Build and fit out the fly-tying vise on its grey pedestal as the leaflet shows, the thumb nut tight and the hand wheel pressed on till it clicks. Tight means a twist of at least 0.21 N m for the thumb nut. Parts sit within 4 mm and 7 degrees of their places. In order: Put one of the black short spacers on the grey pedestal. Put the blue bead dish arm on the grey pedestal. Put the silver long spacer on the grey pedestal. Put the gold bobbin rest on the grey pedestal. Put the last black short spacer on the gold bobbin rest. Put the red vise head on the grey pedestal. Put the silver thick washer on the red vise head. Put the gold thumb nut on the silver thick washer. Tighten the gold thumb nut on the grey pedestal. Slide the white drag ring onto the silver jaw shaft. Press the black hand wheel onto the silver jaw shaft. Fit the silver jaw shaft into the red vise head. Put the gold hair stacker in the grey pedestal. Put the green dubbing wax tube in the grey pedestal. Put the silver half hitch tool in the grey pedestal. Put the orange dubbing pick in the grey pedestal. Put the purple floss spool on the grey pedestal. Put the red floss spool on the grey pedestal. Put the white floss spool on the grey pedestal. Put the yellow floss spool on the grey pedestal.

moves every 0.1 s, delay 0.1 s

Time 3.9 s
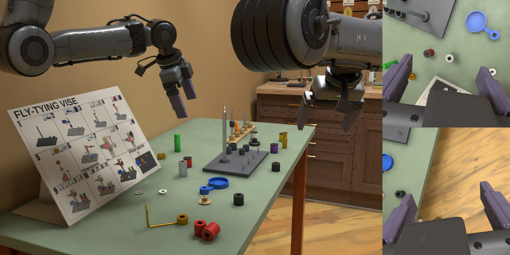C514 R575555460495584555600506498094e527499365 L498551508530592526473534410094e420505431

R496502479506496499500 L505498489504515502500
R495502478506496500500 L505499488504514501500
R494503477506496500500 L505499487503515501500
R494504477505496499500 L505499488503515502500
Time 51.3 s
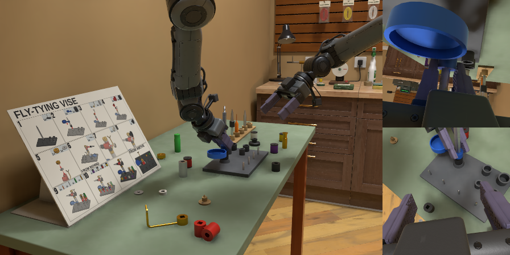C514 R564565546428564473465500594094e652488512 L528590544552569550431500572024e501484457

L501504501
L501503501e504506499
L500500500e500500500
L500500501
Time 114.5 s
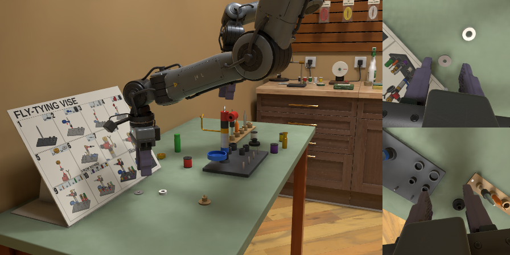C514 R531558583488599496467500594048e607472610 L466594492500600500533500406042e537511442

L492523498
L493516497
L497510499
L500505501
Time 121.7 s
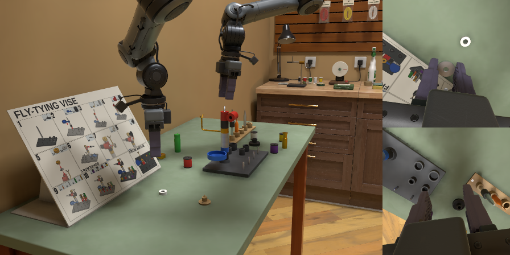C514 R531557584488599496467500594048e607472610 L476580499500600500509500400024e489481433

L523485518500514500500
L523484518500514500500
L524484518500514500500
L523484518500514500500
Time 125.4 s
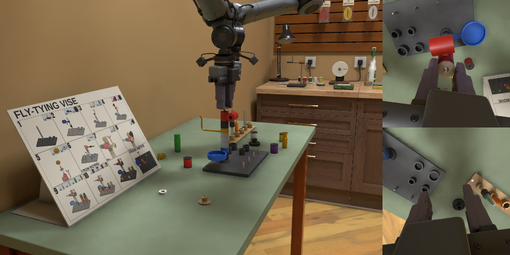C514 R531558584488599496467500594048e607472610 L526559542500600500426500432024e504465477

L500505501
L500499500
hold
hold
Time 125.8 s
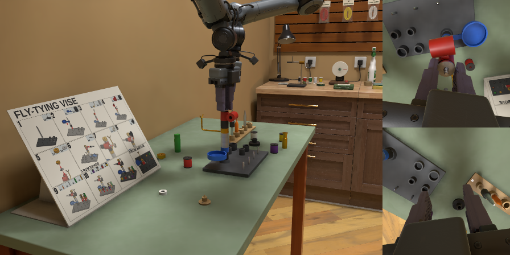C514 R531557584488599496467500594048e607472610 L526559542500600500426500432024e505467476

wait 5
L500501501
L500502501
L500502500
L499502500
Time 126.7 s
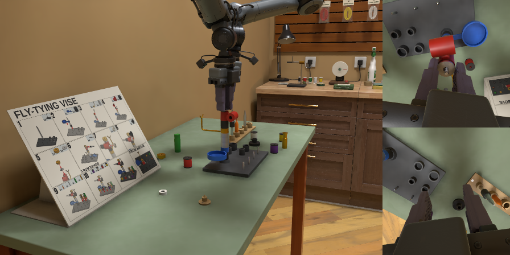C514 R531558584488599496467500594048e607472610 L526560542500600500426500432024e505467477

L500502500
L500502500e502505498
L500502500
hold
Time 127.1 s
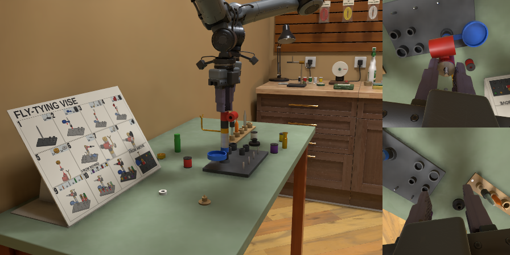C514 R531557584488599496467500594048e607472610 L526561542500600500426500432024e506468476

L500500500
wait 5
L500500500500500500517
hold
hold
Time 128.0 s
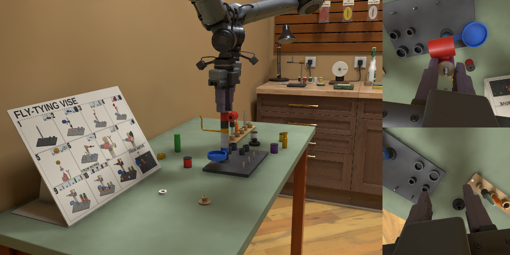C514 R531558584488599496467500594048e607472610 L526561542500600500426500432024e506468476

hold
hold
hold
R500500500500500500506 L501490500
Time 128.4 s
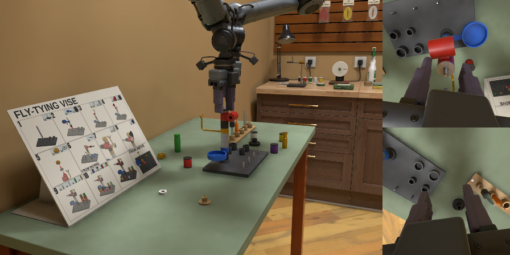C514 R531558584488599496467500594048e607472610 L526561542500600500426500432041e506468476

L501481500500499500500
L499478496501494499500e487490494
L498481492503489499500e481489488
R500500499500500500497 L496488489503486499500e480491485
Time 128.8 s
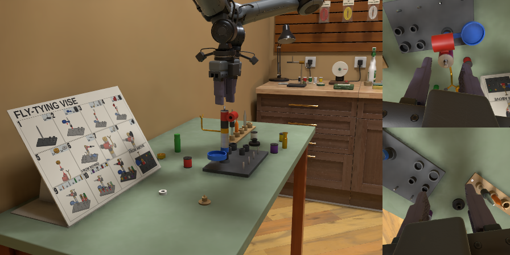C514 R531557584488599496467500594054e607472610 L526553541500600502431502428041e503466475

R500500500 L497495487503485499500e482493484
L498498487504484498500e482494483
L498498487504483498500e483495483
L498499486504483498500
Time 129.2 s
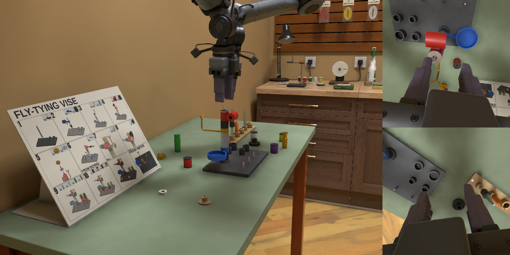C514 R531558584488599496467500594051e607472610 L524551535501600508450507414041e495462468

L498498487504484499500
L498499488504484499500
R499500500 L498499488504484499500
R494502499 L497499487504484498500
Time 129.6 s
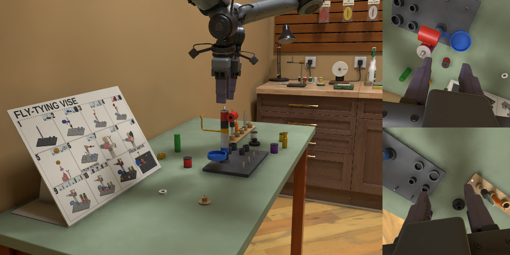C514 R531557584488599496467500594051e607472610 L524550530500599515474514405041e489464459

R488504498500500499500e486508497 L497499487504484498500
R480504496e476510497 L497498487503484499500
R474504495501500498500e470511496 L497498487504484499500
R474505494501500498500e467511496 L498499486504484498500
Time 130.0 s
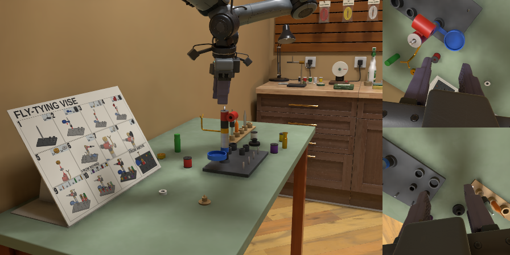C514 R524559583489599496467500594051e601476609 L523549524498598520498520402041e486467450

R474504494501500498500e468508496 L499500485504484497500
R475505496501500498500e469506496 L501501487505484496500
R474506495e469503495 L501501487505484496500
R474506494501500498500e469503495 L502503486505485495500
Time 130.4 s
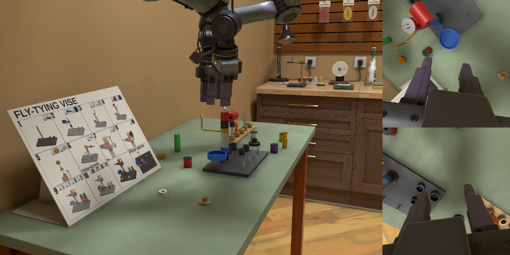C514 R513561580492600497466500594051e587479607 L522549517496596526524526407041e484471440

R475506494e468502494 L504503486506486494500
R474506494500500498500e469500493 L505503487506486494500e504516465
R474506494500500498500e468498492 L506504487506486493500
R474505494501500498500e468497492 L506505487507486492500
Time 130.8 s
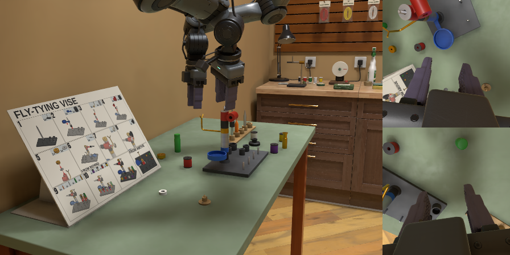C514 R501564577495600498466501594051e573480604 L525550512498594534546531417041e485476427

R474505494e469496491 L506504487507487493500
R474505495501500499500e470495489 L507503486507487493500
R475507496501500498500 L508504487507487492500
R476510494 L508504486507487492500
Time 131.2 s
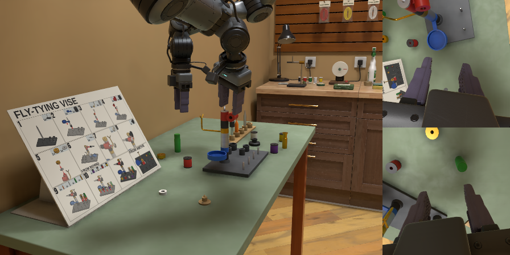C514 R490566575498600499466500594051e559478600 L528552506500590544566533432041e488482411

R477512493501500499500 L508504486508486493500
R480516493501500499500 L508504486508486493500
R483520491 L507504487507487492500
R486522491 L506504488507487492500
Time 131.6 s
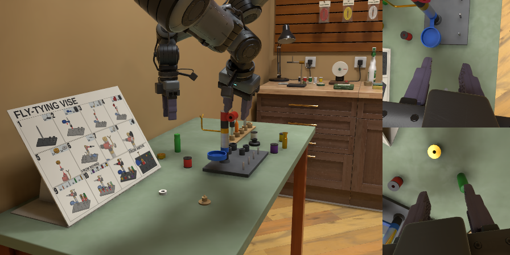C514 R480573571500600500466500594051e548480591 L531554500500584554582531451041e495485394

R488522492501500499500 L506503489507486493500
R492524492 L506502487507486493500
R494525493 L506502487507487493500
R496526494 L507503487507487492500
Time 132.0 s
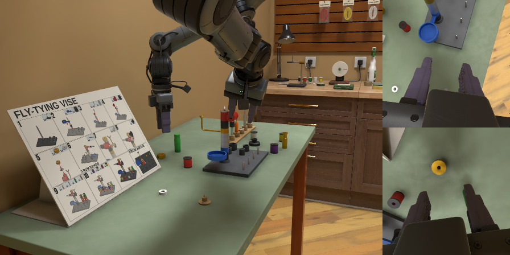C514 R476583568501600500466500594051e541483581 L534555494497579562593525473041e504486381

R496526493 L507503487508486492500
R496522493 L506503486508486493500
R496518494 L507503486507486493500
R496514496 L506503486507486493500e516500485
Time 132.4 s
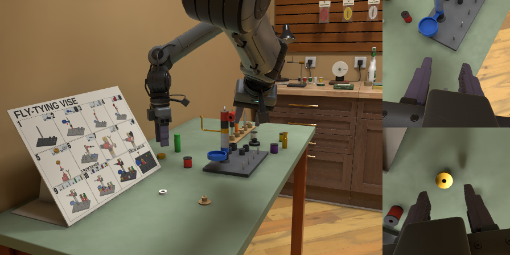C514 R474594565501600500466500594051e536485572 L537557488492572569599515495041e513487370

R497510498 L505504486507487493500
R498507499 L504504487506489494500
R500505501 L504503490505490495500
R500503500 L502502493504492496500
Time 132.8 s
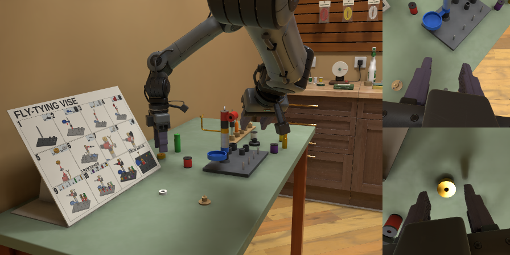C514 R473598564501600500466500594051e533486565 L539558482486566574599505515041e520487365

R501502500 L502501495503495497500
R500501500
L500501499500499500500
hold
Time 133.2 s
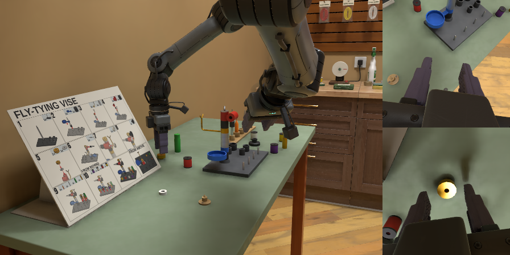C514 R473599564501600500466500594051e533486564 L540559480483564575598500521041e523487363

hold
R500505500
R499510500499501501500
R496510499e491499478
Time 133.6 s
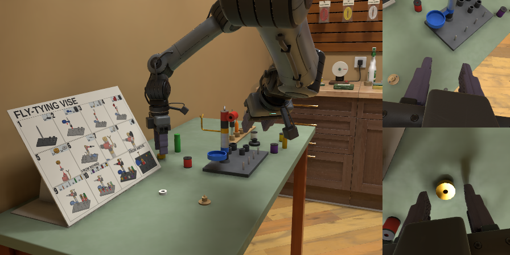C514 R473601564501600500467500594051e532486563 L540559481483564575598501522041e524487363

R499511500
R503511498
R502507499e503504499
R500503502
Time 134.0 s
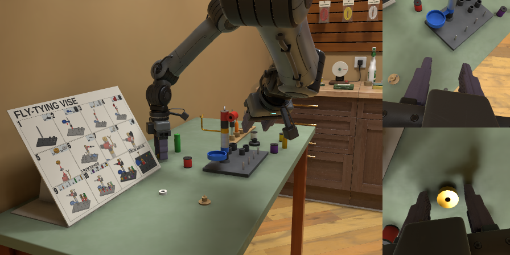C514 R473605563500600499467501594051e529486554 L540559480483564575598501522041e524487363

R499502502
hold
R500501499
hold
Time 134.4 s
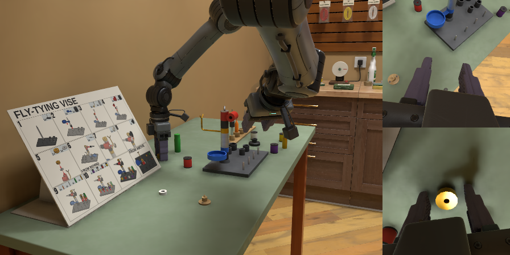C514 R473606564500600500467500594051e529487554 L540559480483564575598501522041e524487363

hold
R500500500500500500460
R500500500500500500460
R500500500500500500460
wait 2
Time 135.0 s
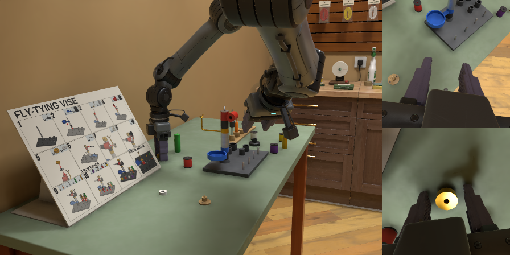C514 R473606564500600500467500594042e529487554 L540559480483564575598501522041e524487363

R500500500500500500465
hold
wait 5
R495491502501498501500
R499486500500495500500
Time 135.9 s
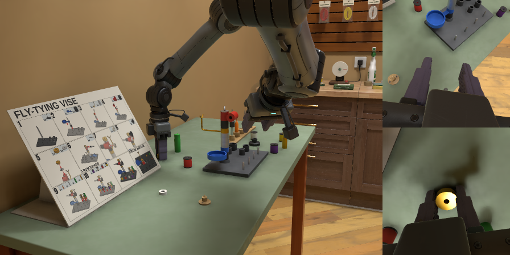C514 R473606564500600500467500594029e529487554 L540559480483564575598501522041e524487363

R506486499500494499500
R510481498500493499500e519502538 L501500501
R508469497499489499500
R506460498499486499500
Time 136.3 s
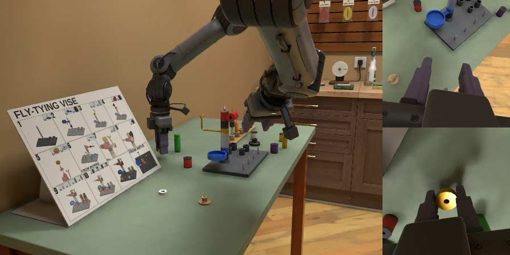C514 R474599564500600501459499591029e536488567 L540559480483564575598501522041e524487363

R508455500500485500500
R510453501500483500500
R510453501500483499500
R508456499500483499500
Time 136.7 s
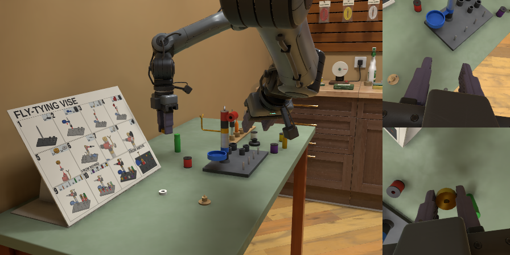C514 R478580563500600501439499579029e543484583 L540559481483564575598501522041e524487363

R508463498500483500500e502480520
R509472497500483500500e499476519
R510481497500483499500e499479515
R511488496499482499500e500483512
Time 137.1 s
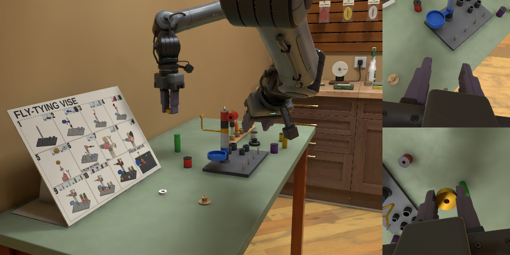C514 R483564563500600501421499561029e545476592 L540559481483564575598501522041e524487363

R511493495499482500500e501486511
R511495495500483500500e501486509
R510496495500483500500e500486508
R509496496500483500500e499486507
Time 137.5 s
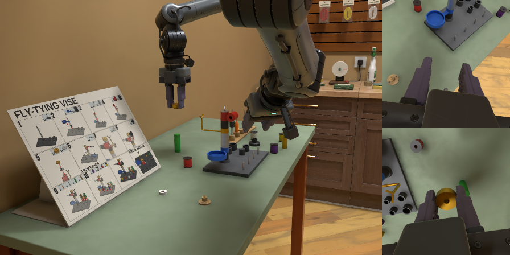C514 R488560561500600501407500537029e545469597 L540559481483564575598501522041e524487363

R510496496500483500500e499487506 L500500500
R510495495500484500500
R510495495500484500500
R511496495500483500500
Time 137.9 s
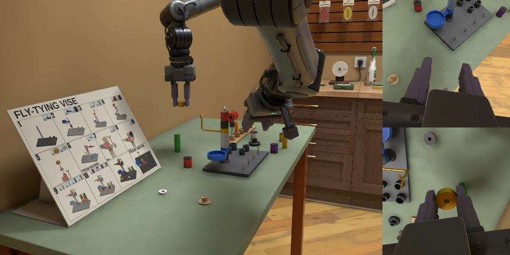C514 R492558559500600501401500512029e545464600 L540559481483564575598501522041e524487363

R510496495500483500500
R510496495500483500500
R511496496500483500500
R511496497500483500500
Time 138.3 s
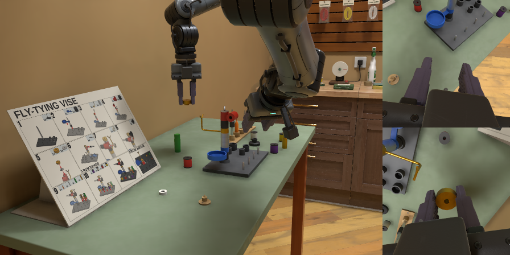C514 R497557557499600501401500486029e547462602 L540559481483564575598501522041e524487363

R510496496500483499500
R510496496500483499500
R510496495499483500500e502493504
R511496496500483500500e500488505
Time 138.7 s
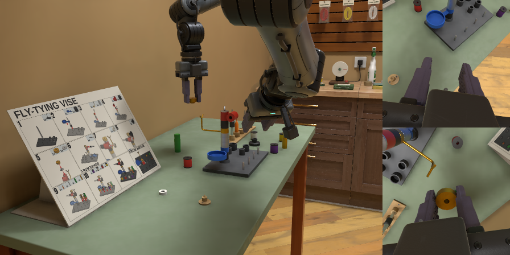C514 R501555555500600501408500460029e549461603 L540559481483564575598501522041e524487363

R510495495500483500500e498488504
R510496495500483500500
R511496495500483500500
R512496495500484500500
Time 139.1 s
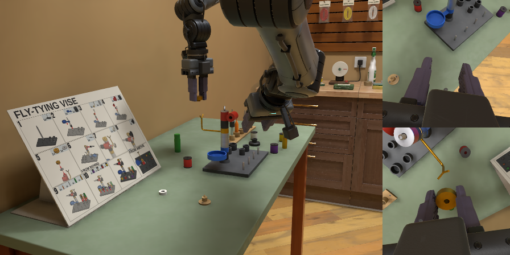C514 R506553553499600501422500437029e548457605 L540559481483564575598501522041e524487363

R512496496500484500500
R511496496500483500500
R510496496500483500500
R510496495500483500500
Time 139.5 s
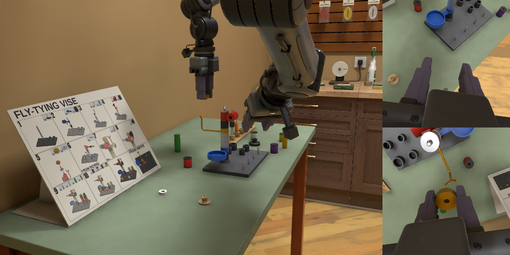C514 R511551551499600501441500420029e550456606 L540559481483564575598501522041e524487363

R511496494500483499500e499495501
R512498494500483499500
R514501492500483500500
R517504490500484500500
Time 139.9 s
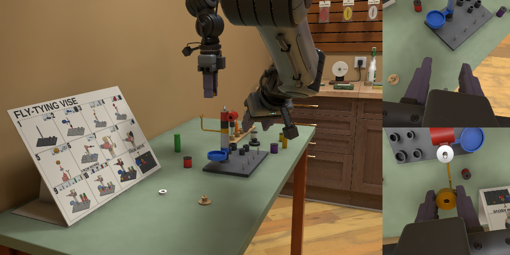C514 R515550548499600500464500407029e550454607 L540559481483564575598501522041e524487363

R517505490500486500500
R515506490499488500500
R512506492499491500500
R508505495500494500500
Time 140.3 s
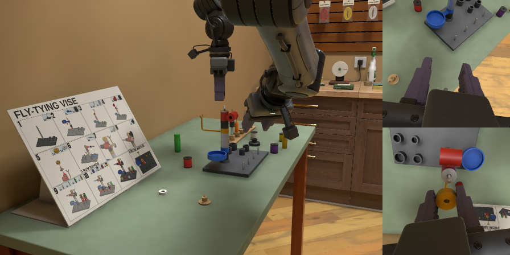C514 R522552544499600500485500401029e551456607 L540559481483564575598501522041e524487363

R504504498
R501504499
hold
R500501500
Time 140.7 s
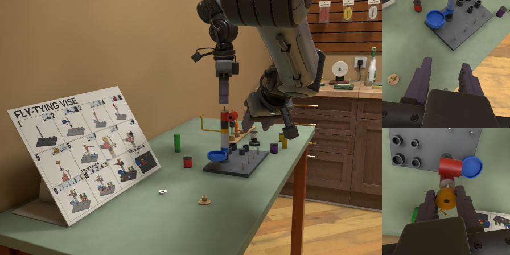C514 R525554543499600500491500400029e551458606 L540559481483564575598501522041e524487363

R500501500
hold
hold
hold
